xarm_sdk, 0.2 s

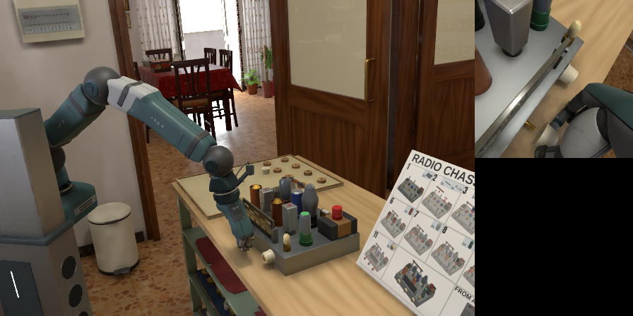R 0 -596 852, 47 22 -86, -67 -55 -50, 12, tips 15 28 124, 15 66 125, 7 45 63. Base. Camera -973 -884 1422, 91 26 -32, 25 -97 -8
arm.set_servo_cartesian([-0.4, -596.0, 852.5, -149.5, -6.6, -54.4])
arm.set_gripper_position(108)
arm.move_thumb(15.5, 28.4, 124.0)
arm.move_index(15.2, 66.1, 125.3)
arm.move_middle(6.8, 45.1, 62.8)
base.move(0.0, 0.0, 0.0)

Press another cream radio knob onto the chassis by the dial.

arm.set_servo_cartesian([2.9, -597.8, 853.5, -150.2, -7.3, -54.4])
arm.set_gripper_position(0)
arm.move_thumb(16.4, 39.0, 121.2)
arm.move_index(17.2, 55.2, 122.3)
